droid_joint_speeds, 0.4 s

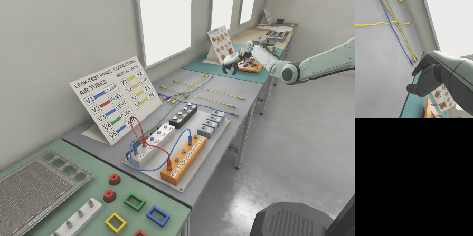R joints 40 47 56 13 -59 -57, 724 -505 921, 8 -46 -88, 99 11 4, 17, tips 19 31 149, 21 81 150, 8 53 89, -13 48 80. Torso joints 614. Base. Camera 320 808 1410, 45 -70 -55, -85 -53 -2

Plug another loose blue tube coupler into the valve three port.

[0.01, -0.03, 0.09, 0.01, -0.05, 0.00, 0.85, 0.000, 0.000, 0.000, 0.000, 0.000, 0.000, 0.000, 0.000, 0.000, 0.000, 0.000, 0.000, 0.000, 0.191, 0.000, 0.001]
